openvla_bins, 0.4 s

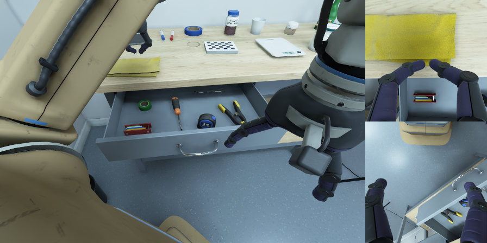R 146 72 258, 0 68 73, -79 -45 42, 126, tips 0 -74 146, 0 74 147. L -166 -257 560, -12 26 96, 99 -4 14, 6, tips 0 13 143, 0 -9 142. Camera 496, 0 -68 -74

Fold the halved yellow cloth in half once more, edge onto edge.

128 128 128 128 128 128 255 128 128 128 128 128 128 166 135 176 96 117 134 48 128 133 131 128 121 131
